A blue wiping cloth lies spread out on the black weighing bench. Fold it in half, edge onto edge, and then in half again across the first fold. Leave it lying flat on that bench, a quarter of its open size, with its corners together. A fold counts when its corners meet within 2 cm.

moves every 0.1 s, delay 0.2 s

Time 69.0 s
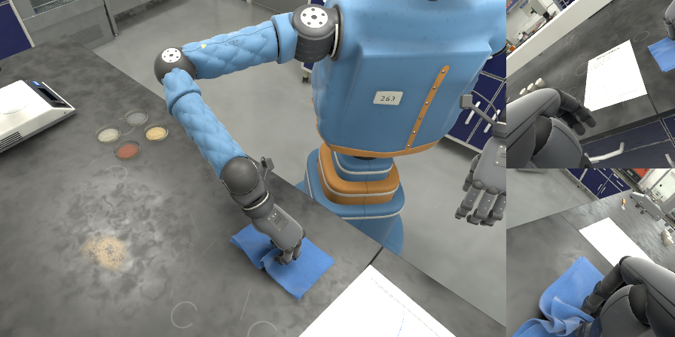C548 R512681353500600499580500440004t516529624i524550625m506549625r487548621e452613428 L602646360500600500541500591060t517491624i527415625m506415624r484415621e690612385

hold
hold
Rm500490495
Rt506537483i498479490
hold
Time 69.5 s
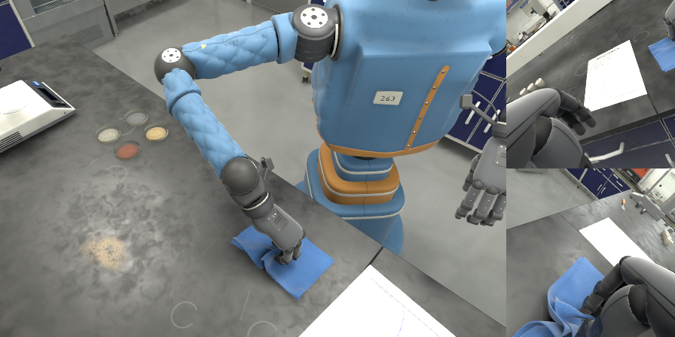C548 R512681353500600499580499440000t515533623i524549624m506550624r487548621e452613428 L602646360500600500541500591060t517491624i527415625m506415624r484415621e690612385

Rt507537482i498478489m500489494
Rt507538482m500488494
R500504502500500500500
hold
R500504502500500499500m500488494
hold
Rt507539482
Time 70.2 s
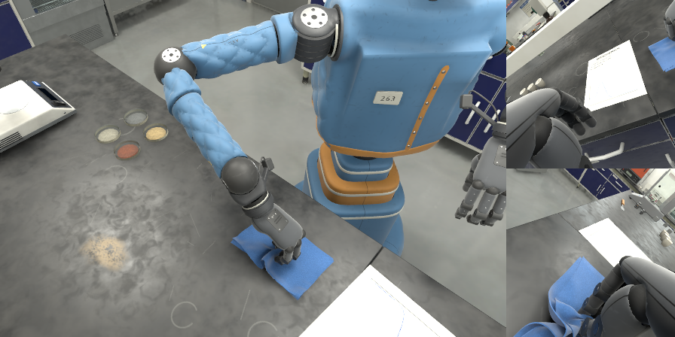C548 R512681353501600499580499440000t515533623i524548624m506550624r487548621e452613428 L602646360500600500541500591060t517491624i527415625m506415624r484415621e690612385

hold
R500504502500499500500t507539481i498478488
hold
Rm500487493
R500505502500500499500
hold
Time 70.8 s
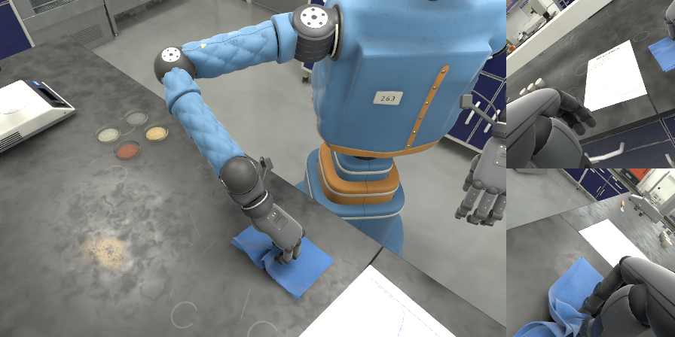C548 R512681353501600498580498440000t515534624i524549624m506550625r487548621e452613429 L602646360500600500541500591060t517491624i527415625m506415624r484415621e690612386

hold
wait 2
R500499502
R499492503501500501500
R496482505501500501500
R492473508501500502500m500487493
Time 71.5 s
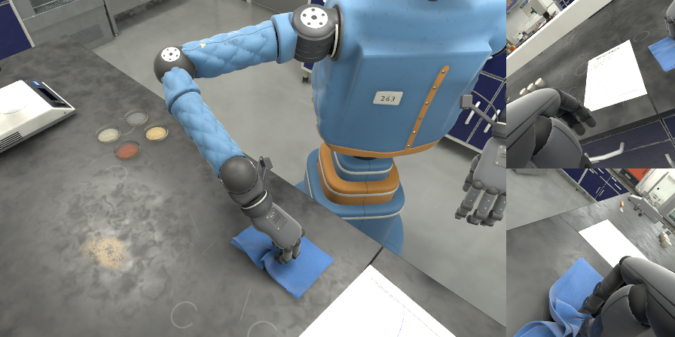C548 R512680353502600498580498440000t515534623i524549624m506550625r487548621e452613429 L602646360500600501541500591060t517491624i527415625m506415624r484415621e690612385

R487469512502500503500
R481468515503500503500
R477470518503500504500
R475473520503500504500
R474476521503500504500
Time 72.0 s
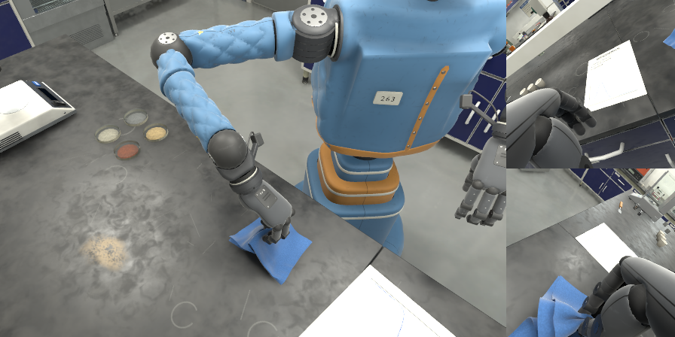C548 R503664360496600502580505440000t515534623i524549624m506550625r487548621e449608439 L602646360500600500541500591060t517491624i527415625m506415624r484415621e690612385

R473479521503500504500
R475483519503500503500
R479486516502500502500
R484490513501500502500
R489494509e500501505
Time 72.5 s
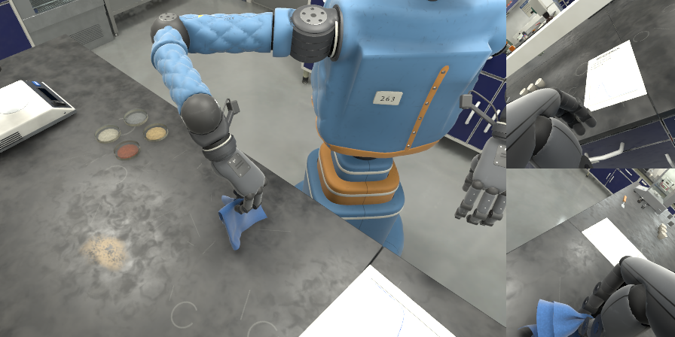C548 R490655370491599507579511440000t515534623i524549624m506550625r487548621e448605450 L602646360500600500541500591060t517491624i527415625m506415624r484415621e690612386

R495497505501499501500e499505501
R499498502e500503497
hold
hold
hold
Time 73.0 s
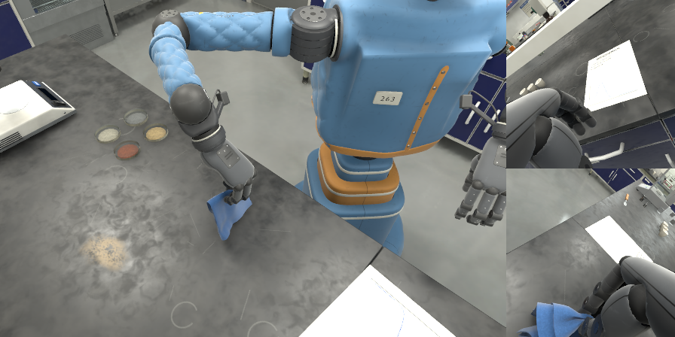C548 R486653373489599508580513441000t515534623i524549624m506550625r487548621e448605454 L602646360500600500541500591060t517491624i527415625m506415624r484415621e690612385

hold
hold
hold
hold
hold
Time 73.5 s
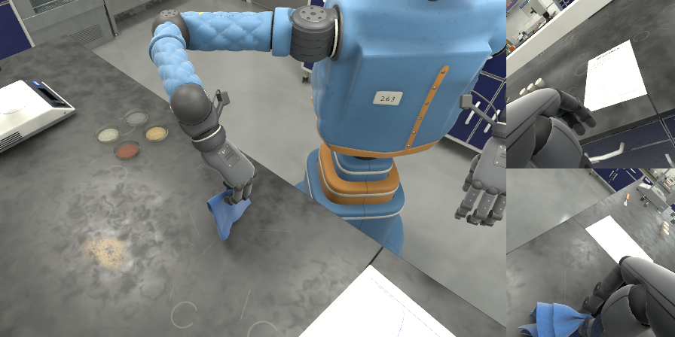C548 R486653373489599508580514441000t515534623i524549624m506550625r487548621e448605454 L602646360500600500541500591060t517491624i527415625m506415624r484415621e690612386

hold
hold
hold
hold
hold
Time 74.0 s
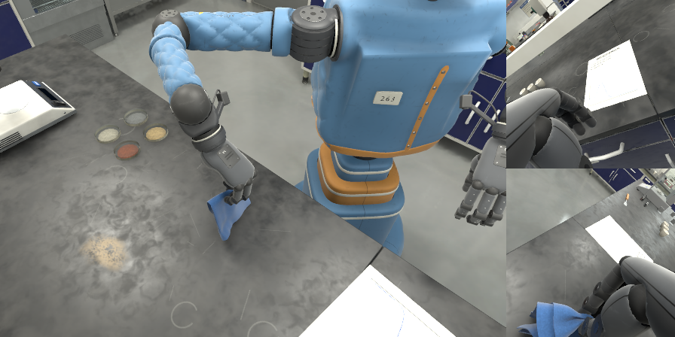C548 R486653373489599508580514441000t515534623i524549624m506550625r487548621e448605454 L602646360500600500541500591060t517491624i527415625m506415624r484415621e690612386

hold
hold
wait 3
R507501497501500501500
R513505492501500502500
R520511487503500504500
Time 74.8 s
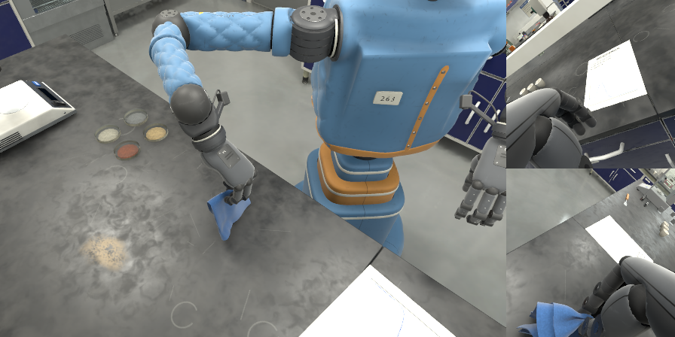C548 R486653373489599508580514441000t515534623i524549624m506550625r487548621e448605454 L602646360500600500541500591060t517491624i527415625m506415624r484415621e690612386

R525515484504501506500
R528517482505500508500
R529519481505500509500
R529520481506500509500
R529520481506500509500
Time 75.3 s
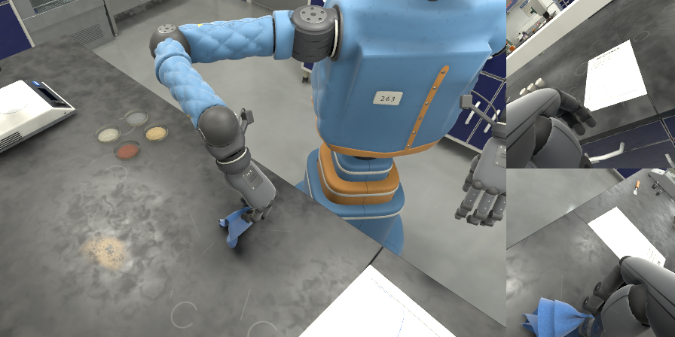C548 R498661364479596516577527443000t515534623i524549624m506550625r487548621e451608432 L602646360500600500541500591060t517491624i527415625m506415624r484415621e690612385

R529521481506500510500
R528521482507500510500
R527519482507500510500
R526517483506500509500
R521513487504500507500
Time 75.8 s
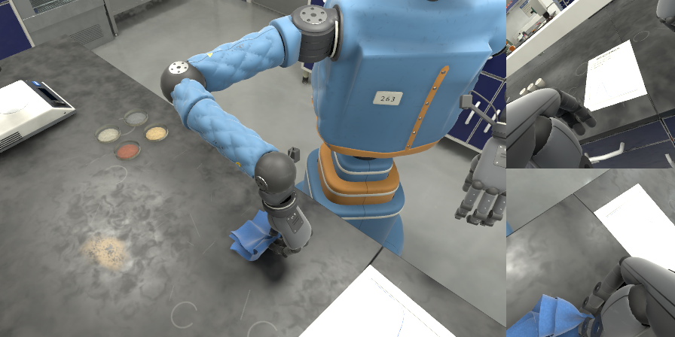C548 R511672354464589527571545447000t514534623i524549624m506550625r487548621e460613410 L602646360500600500541500591060t517491624i527415625m506415624r484415621e690612385

R514508492502500504500
R507503497
hold
hold
hold
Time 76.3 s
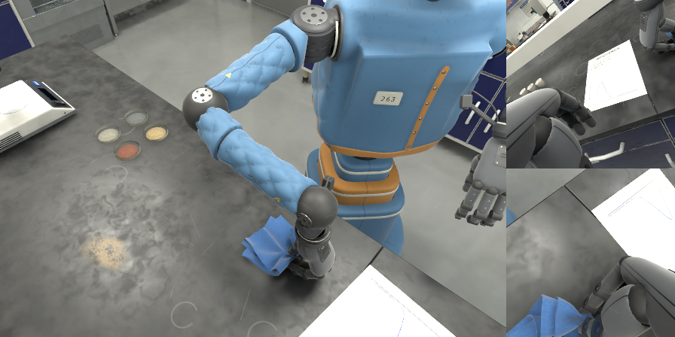C548 R520679348455582534566557451000t514534623i524549624m506550625r487548621e471616396 L602646360500600500541500591060t517491624i527415625m506415624r484415621e690612385

R501498500500500501500
R500495501499500500500
R500490502498500498500
R499484502496500495500
R498480502495500493500e488491511
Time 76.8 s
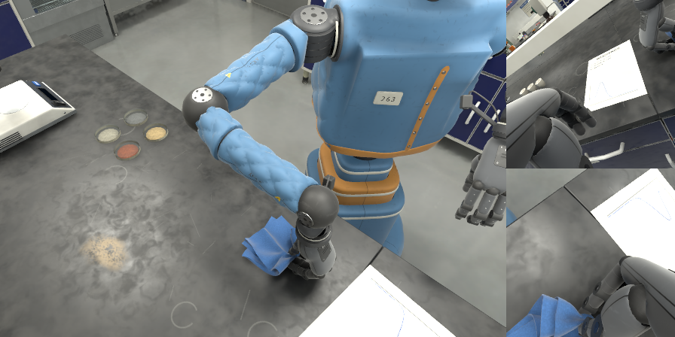C548 R520678347455583533566556450000t514534623i524549624m506550625r487548621e471616397 L602646360500600501541500591060t517491624i527415625m506415624r484415621e690612386

R498478503494500491500
R499478503493500489500
R499478502492500489500
R499481502492500489500
R500483501492500489500
